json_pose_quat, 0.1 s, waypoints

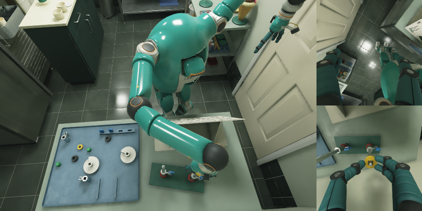R 571 -342 248, 0 0 -100, 64 77 0, 21, tips 0 -18 145, 12 21 147, -12 19 146. L 300 321 360, 0 0 -100, 0 -100 0, 126, tips 0 75 145, 12 -74 147, -12 -74 147. Base. Camera 584 -516 939, -44 26 -86, 55 83 -3
{"right": {"position": [0.571, -0.342, 0.248], "rotation": [0.000, -0.338, -0.941, 0.001], "gripper": 0.021, "thumb": [0.000, -0.018, 0.145], "index": [0.012, 0.021, 0.147], "middle": [-0.012, 0.019, 0.146]}, "left": {"position": [0.300, 0.321, 0.360], "rotation": [0.001, 1.000, -0.001, 0.002], "gripper": 0.126, "thumb": [0.000, 0.075, 0.145], "index": [0.012, -0.074, 0.147], "middle": [-0.012, -0.074, 0.147]}, "base": [0.000, 0.000, 0.000]}

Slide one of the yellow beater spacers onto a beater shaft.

{"right": {"position": [0.571, -0.342, 0.245], "gripper": 0.006, "thumb": [0.000, -0.005, 0.141], "index": [0.012, 0.010, 0.143], "middle": [-0.012, 0.011, 0.144]}}
